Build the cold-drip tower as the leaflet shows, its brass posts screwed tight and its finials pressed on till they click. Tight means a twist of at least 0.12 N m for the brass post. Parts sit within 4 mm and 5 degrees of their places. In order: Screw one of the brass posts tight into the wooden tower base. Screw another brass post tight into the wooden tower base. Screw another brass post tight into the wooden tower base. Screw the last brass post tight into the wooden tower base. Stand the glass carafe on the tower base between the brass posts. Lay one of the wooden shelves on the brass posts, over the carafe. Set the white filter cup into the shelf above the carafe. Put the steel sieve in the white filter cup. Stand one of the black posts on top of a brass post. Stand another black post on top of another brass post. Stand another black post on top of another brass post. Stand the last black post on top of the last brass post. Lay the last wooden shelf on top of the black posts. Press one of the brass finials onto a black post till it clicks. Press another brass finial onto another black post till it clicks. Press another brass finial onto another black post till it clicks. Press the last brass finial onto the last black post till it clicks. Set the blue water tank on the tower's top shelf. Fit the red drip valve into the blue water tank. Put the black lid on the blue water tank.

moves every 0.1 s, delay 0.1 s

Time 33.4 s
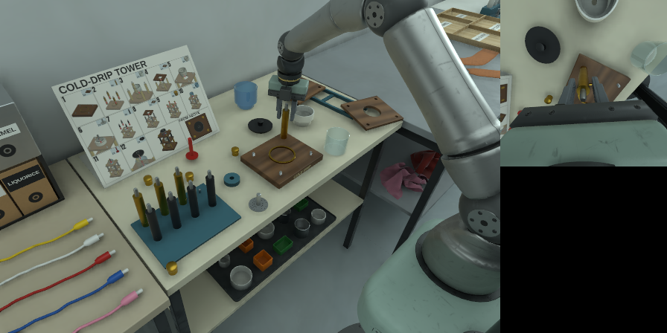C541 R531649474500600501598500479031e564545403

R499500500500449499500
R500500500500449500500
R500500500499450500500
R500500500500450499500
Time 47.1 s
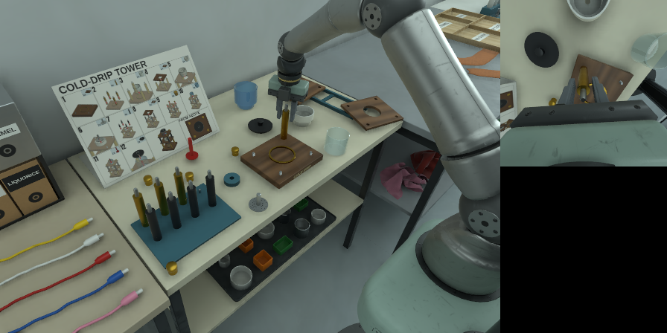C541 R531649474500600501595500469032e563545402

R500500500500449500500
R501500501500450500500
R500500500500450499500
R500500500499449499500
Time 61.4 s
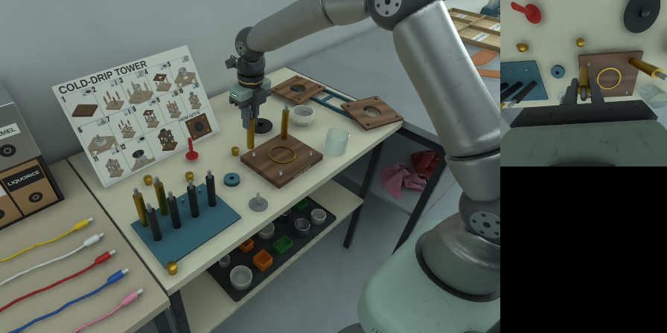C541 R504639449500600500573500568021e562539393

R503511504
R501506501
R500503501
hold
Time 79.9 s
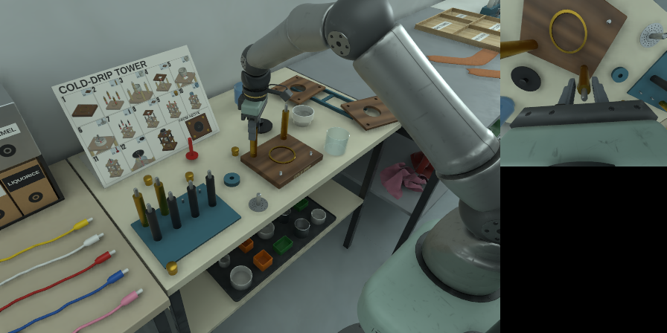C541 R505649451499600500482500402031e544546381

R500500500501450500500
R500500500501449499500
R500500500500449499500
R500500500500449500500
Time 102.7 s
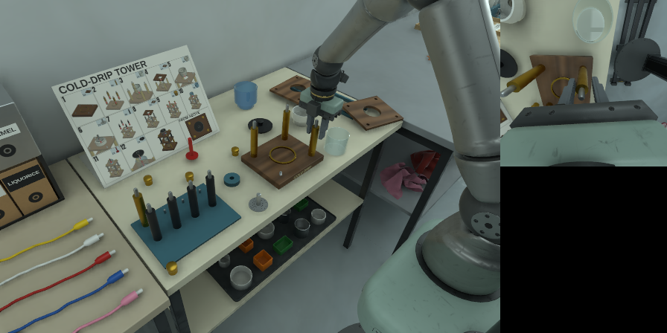C541 R551648451500600501580500441031e570529386

R500500500500450500500
R500500500500449499500
R499500500500449499500
R499500499500450499500
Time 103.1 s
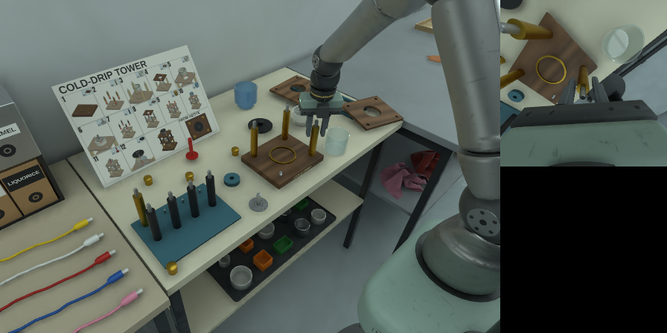C541 R551648451500600501599500515031e576528389

R500500500500450499500
R500500500500450499500
R500500500500449500500
R500500499500449500500
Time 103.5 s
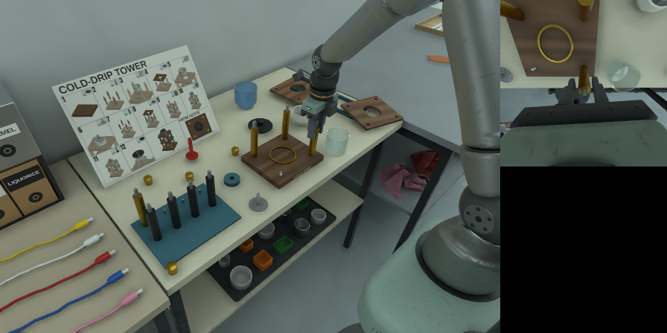C541 R551648451500600502561499580031e582528392

R500500500500450499500
R500500500500450499500
R500500500500450499500
R500500500500449499500
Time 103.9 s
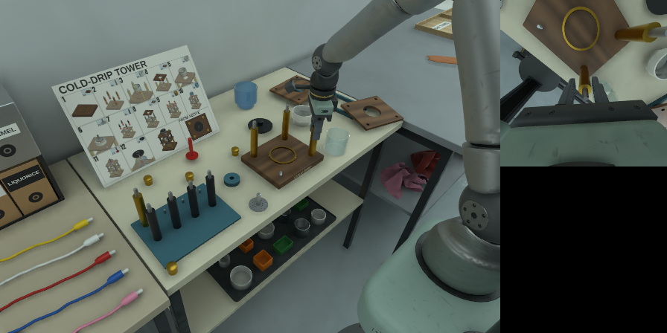C541 R551648452500600502478498597031e589529396

R500500501500449500500
R500500501500450500500
R500500500500450499500
R500500500500450499500
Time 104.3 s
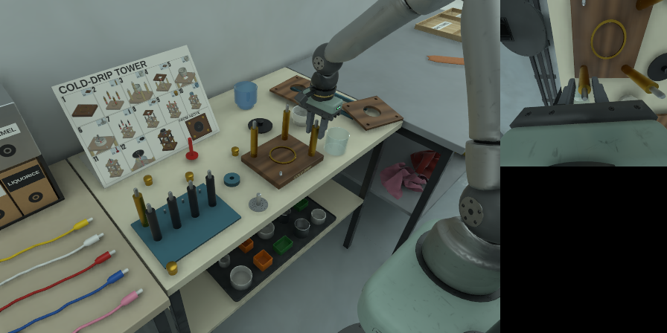C541 R550648452500600501421499561031e594530398

R501500500500449500500
R500500500500453500500
R500500500500472500500
R500500500500491500500
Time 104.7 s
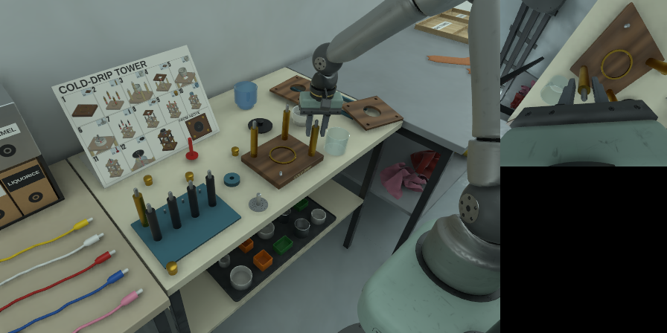C541 R550648452500600501400500495031e600532402

R500500500
R499500500500500500500
R500500500500500500486
hold
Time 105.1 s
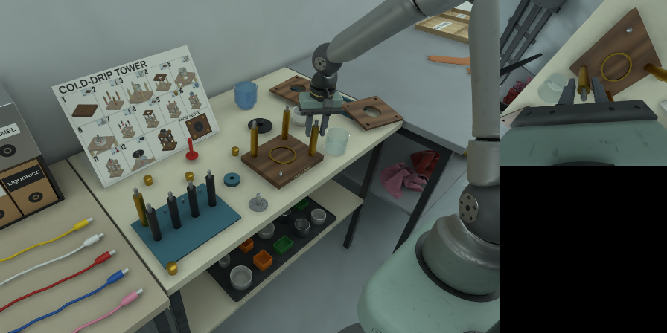C541 R550648452500600501400500491031e601532402

hold
hold
R500500500500504500500
R500501500500523500494
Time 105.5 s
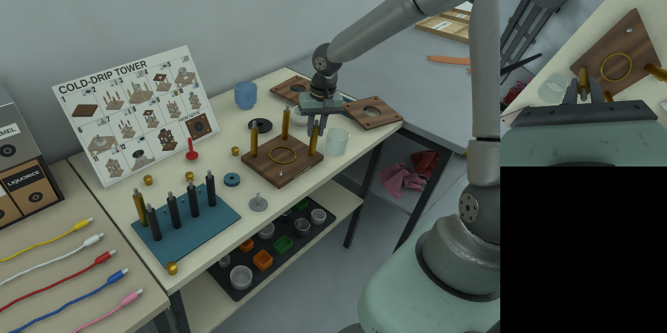C541 R550648452500600501400500492022e601532402

R500501500500543501500
R500501500500552501500
R500501500500554501500
R501501500500554501500
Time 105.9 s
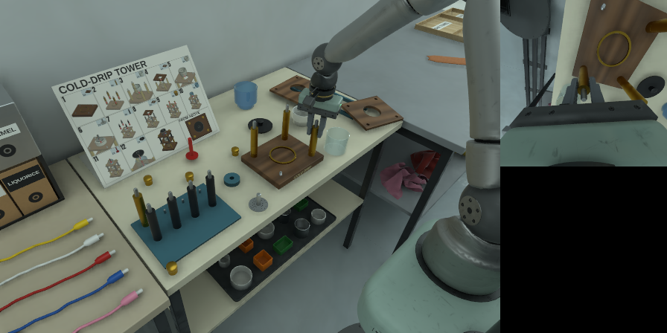C541 R550648452500600501416499554021e596530400

R501501500500553501500
R501501500500554501500
R501501500500554501500
R501501499500554501500
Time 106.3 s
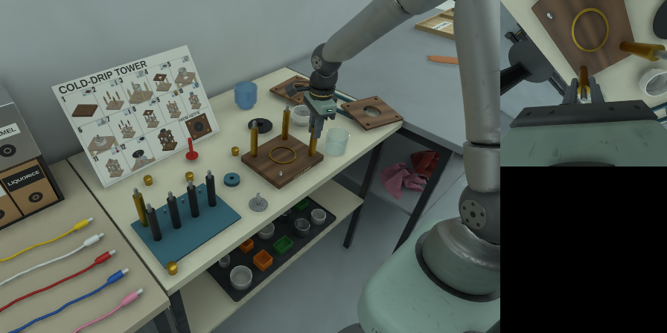C541 R550648452500600501483499599021e590529396

R502501499500553500500
R502501499500554500500
R501501499500554500500
R501501498500554500500
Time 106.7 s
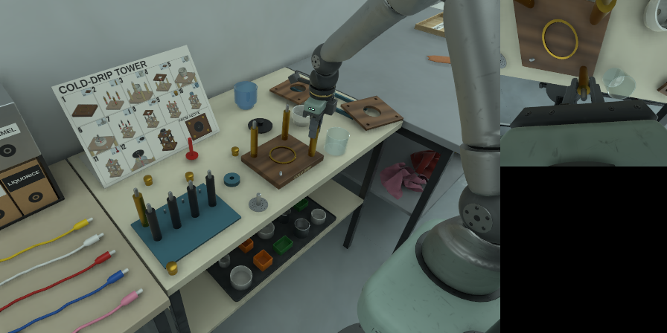C541 R551648452500600501569499573021e582529392

R502502498500554500500
R501502498500553501500
R501502498500553501500
R501502498500553501500
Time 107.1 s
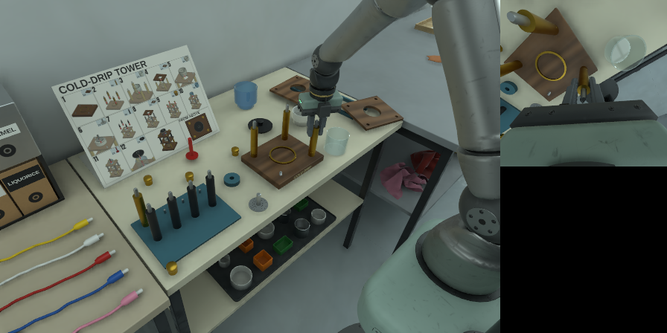C541 R551649452500600502600500509021e577529390

R500502497500554501500
R500502498499554501500
R500502498500553501500
R499502498500553501500
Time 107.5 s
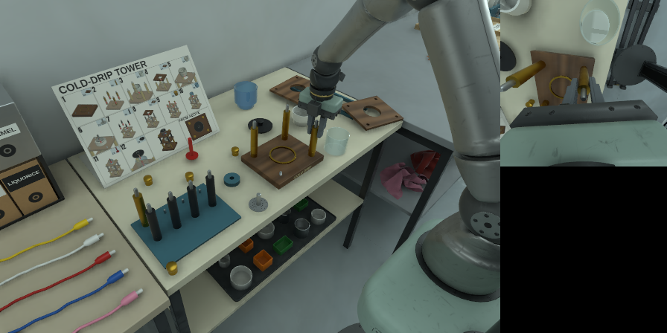C541 R551649451500600501574500433021e570530387

R499501498500554501500
R499502498500554501500
R499502499500553501500
R499502499501553501500
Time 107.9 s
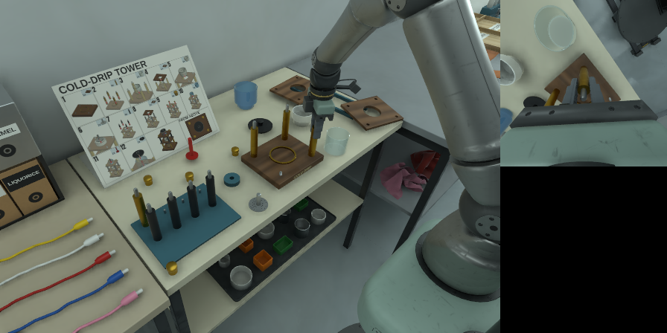C541 R550649451500600500501500400021e563531383

R499501499501551501500
R500501499501536501500
R500501499501518500515
R500501499500507500510
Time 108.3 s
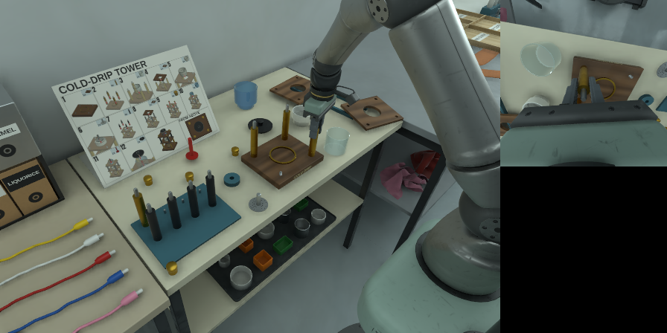C541 R550649451500600501441500419023e557534380

hold
hold
R500500500500496500500
R500500500500478500500
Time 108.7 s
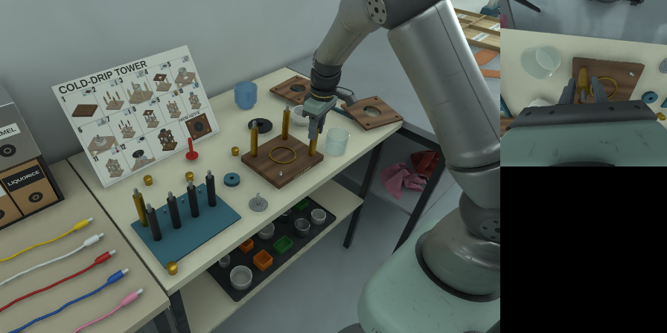C541 R550649451500600501439500421031e557534380

R500500501501459499500
R501500501501451499500
R500500500500450499500
R500500500500449500500
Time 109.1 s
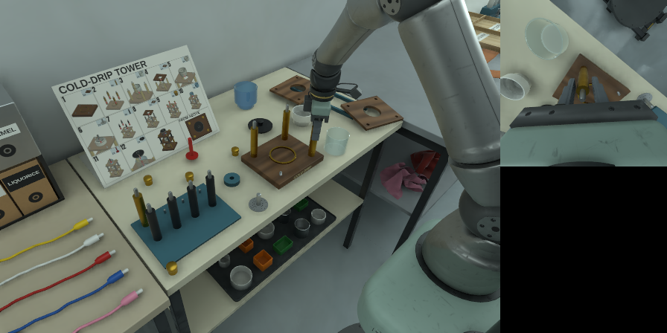C541 R550649451500600501496501400031e561532382

R499500499500449500500
R500500500500450499500
R500500501500450499500
R500500501500449499500
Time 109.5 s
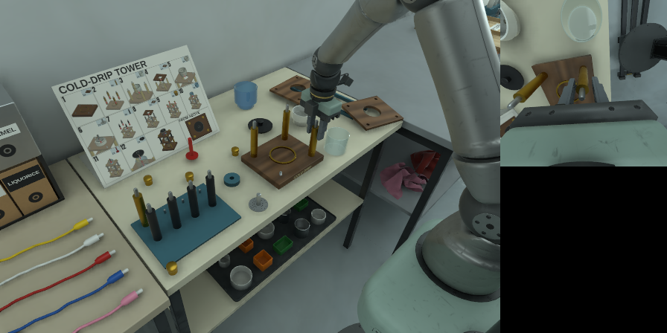C541 R551649451500600502567501426031e568530385

R500499500500450499500
R499499499500450499500
R499500500500449500500
R500500500499450500500
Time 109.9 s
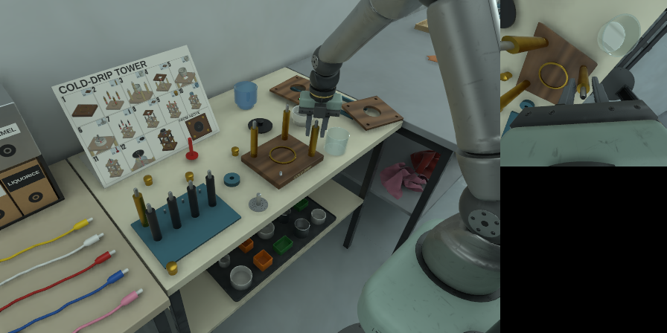C541 R551649451500600502600500495031e574529388

R500499500500450499500
R500499500500450499500
R500500500500450499500
R500501500500449499500
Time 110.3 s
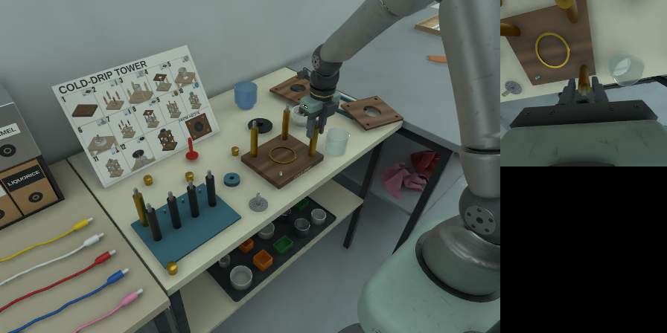C541 R551648452500600501568499573031e582528392

R500501499500449500500
R500501500500450500500
R500501500500450499500
R500500500500450499500
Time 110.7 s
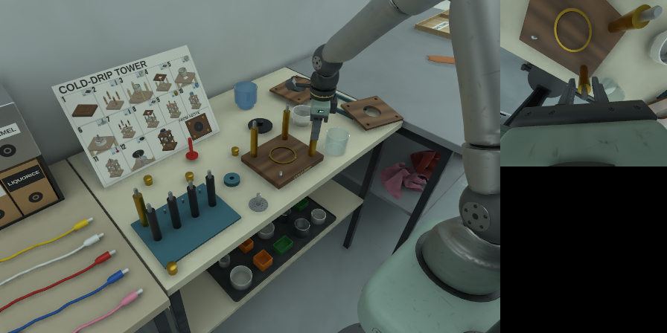C541 R551649452500600501507499600031e586529394

R500500500500449500500
R500500500500449500500
R500500500500450499500
R500500501500450499500
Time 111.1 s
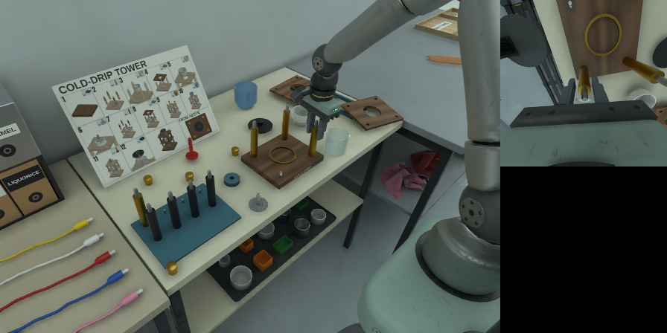C541 R550649452500600501434499575031e592530398

R500501501500449500500
R500500500500450500500
R500499499500454500500
R500500500500471500500
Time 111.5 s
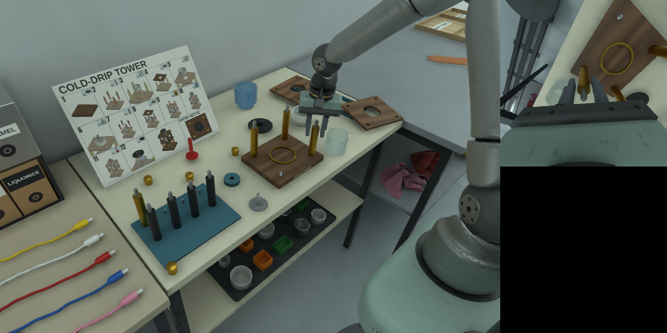C541 R550649452500600501400500508031e599531401

hold
hold
hold
R500500500500500500486
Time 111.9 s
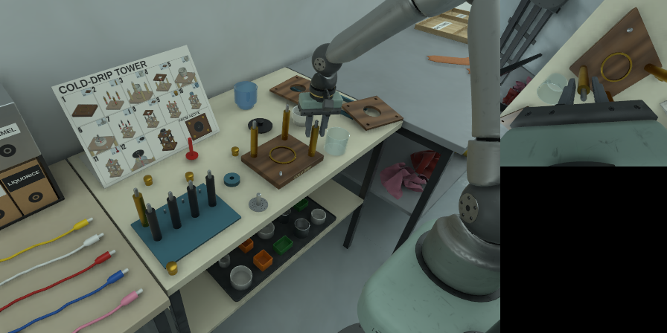C541 R550649452499600501400500491031e601532403

hold
hold
hold
R500500500500504500494
R500500499500523500500
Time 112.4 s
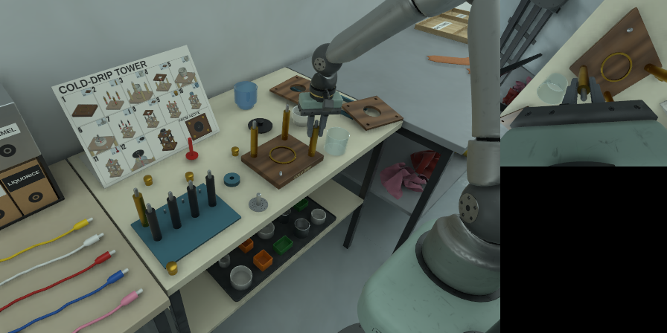C541 R550649452500600501400500491022e601532403

R500500499500543500500
R500500499500552501500
R501500499500554501500
R501500499500554501500
